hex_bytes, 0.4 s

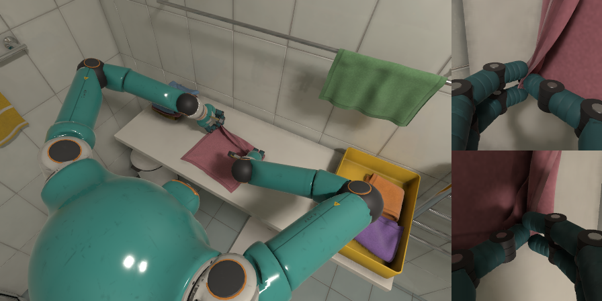R 94 781 552, 24 72 65, 40 -69 61, 0, tips 0 -6 144, 12 4 145, -12 8 146. L -47 757 720, 38 82 42, -45 56 -70, 0, tips 0 6 143, 12 -7 145, -12 -6 145. Base. Camera 1667, -2 79 61, 100 2 0

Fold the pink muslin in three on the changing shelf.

800800800800800800FFF80080080080080080080080080081279D8AD79A7FF7FCFFF800800800800800800800800800800800800
